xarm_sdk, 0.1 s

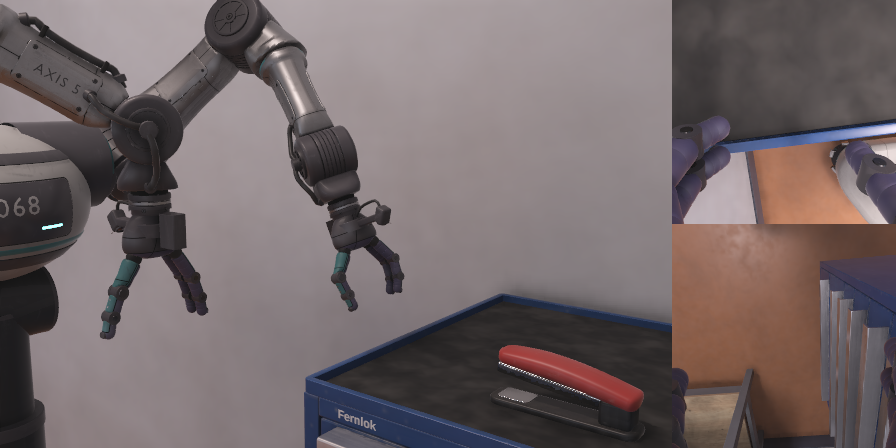R 325 10 112, 0 0 -100, 0 100 0, 83, tips 0 -50 96, 8 49 97, -8 49 97. L 372 286 84, 37 7 -93, -23 -96 -16, 52, tips 0 34 96, 8 -29 97, -8 -29 97. Camera 872 -382 307, -63 76 -17, 77 64 0
right.set_servo_cartesian([325.4, 10.4, 111.9, -180.0, 0.1, 180.0])
right.set_gripper_position(850)
right.move_thumb(0.0, -49.8, 96.1)
right.move_index(7.6, 49.0, 96.9)
right.move_middle(-7.6, 49.0, 96.9)
left.set_servo_cartesian([372.2, 285.6, 84.0, -170.1, -19.8, -16.6])
left.set_gripper_position(527)
left.move_thumb(0.0, 33.6, 96.3)
left.move_index(7.6, -29.2, 96.9)
left.move_middle(-7.6, -29.2, 96.9)

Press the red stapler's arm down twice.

right.set_servo_cartesian([325.4, 10.4, 112.0, -180.0, 0.1, 180.0])
left.set_servo_cartesian([406.7, 283.2, 86.3, -166.7, -24.0, -21.3])
left.set_gripper_position(447)
left.move_thumb(0.0, 29.6, 96.3)
left.move_index(7.6, -24.2, 96.9)
left.move_middle(-7.6, -24.2, 96.9)
